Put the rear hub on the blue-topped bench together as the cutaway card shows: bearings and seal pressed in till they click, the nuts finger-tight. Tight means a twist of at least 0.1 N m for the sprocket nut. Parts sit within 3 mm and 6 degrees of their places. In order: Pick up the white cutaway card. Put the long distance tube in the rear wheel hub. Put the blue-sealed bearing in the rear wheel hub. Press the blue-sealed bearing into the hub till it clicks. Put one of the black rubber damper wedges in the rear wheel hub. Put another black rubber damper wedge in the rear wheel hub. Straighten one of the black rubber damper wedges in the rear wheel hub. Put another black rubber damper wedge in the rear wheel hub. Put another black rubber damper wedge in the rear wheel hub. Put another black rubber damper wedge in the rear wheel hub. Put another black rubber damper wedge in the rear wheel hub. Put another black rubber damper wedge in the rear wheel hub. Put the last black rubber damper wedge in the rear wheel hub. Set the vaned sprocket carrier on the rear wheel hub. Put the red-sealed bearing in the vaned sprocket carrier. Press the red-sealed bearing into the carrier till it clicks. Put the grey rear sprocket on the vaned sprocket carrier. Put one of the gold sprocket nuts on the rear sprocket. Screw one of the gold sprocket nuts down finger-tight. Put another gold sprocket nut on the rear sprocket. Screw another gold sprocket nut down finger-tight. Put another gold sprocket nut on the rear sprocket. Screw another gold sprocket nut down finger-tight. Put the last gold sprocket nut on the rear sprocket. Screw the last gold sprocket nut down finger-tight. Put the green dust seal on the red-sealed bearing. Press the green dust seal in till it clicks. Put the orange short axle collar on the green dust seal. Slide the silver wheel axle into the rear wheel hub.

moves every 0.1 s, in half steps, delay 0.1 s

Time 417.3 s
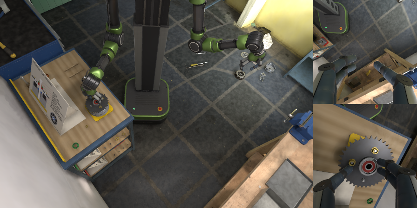C563 R425799404515599493590484459055t500463646i512536647m488536646e455741484 L660744440500600500600500498040t500529645i512472647m488472646e586738482

R495498528
R499498532
R507500531
R517500522
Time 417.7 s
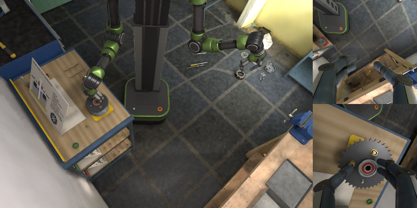C563 R426799407515599493590483459057t500461646i512536647m488536646e456741488 L660744440500600500600500498040t500529645i512472647m488472646e586738482

R524500512
R524500510
R512500513t500503499
R476500509
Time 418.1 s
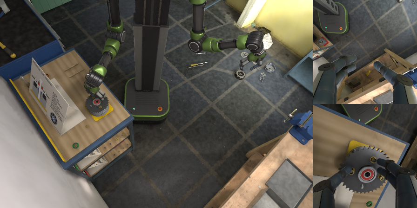C563 R429799410515599493590484459057t500461646i512536647m488536646e457741490 L660744441500600500600500498040t500529645i512472647m488472646e586738482

R446500499t500501500
R460500470
R496500447
R518498460
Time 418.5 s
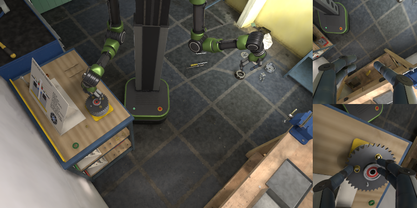C563 R424799408516599493589483459055t500463645i512536647m488536646e456741486 L660744440500600500600500498040t500529645i512472647m488472646e586738482

R516498491
R505498517
R497500528
R498500530
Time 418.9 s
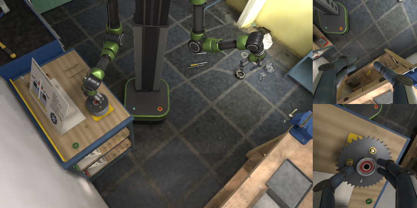C563 R426799405515599493590483459055t500464646i512536647m488536646e456741486 L660744440500600500600500498040t500529645i512472647m488472646e586738482

R507500531t500499500
R520500526t500501500
R525500514
R524500512t500503500
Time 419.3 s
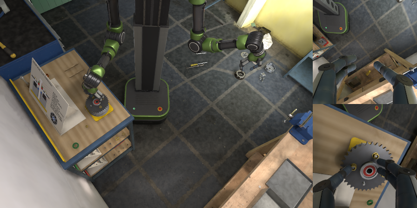C563 R427799409515599493590483459058t500460646i512536647m488536646e457741489 L660744440500600500600500498040t500529645i512472647m488472646e586738482

R512500513t500504500
R476500511
R448500498t500501500
R460500470
